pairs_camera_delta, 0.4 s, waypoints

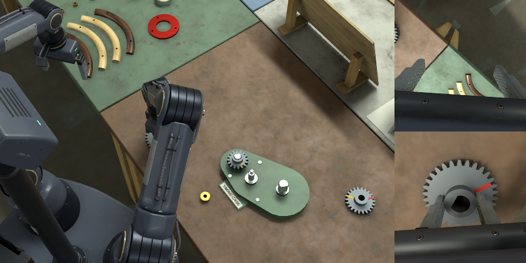R -101 8 1808, 4 52 85, -45 77 -45, 47. L -372 -172 1667, 4 52 85, -96 -23 18, 108. Camera 1569, -4 -52 -85

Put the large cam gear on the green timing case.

R: position x=-1 y=-4 z=-4 grip=-10 | L: position x=+0 y=+0 z=+0
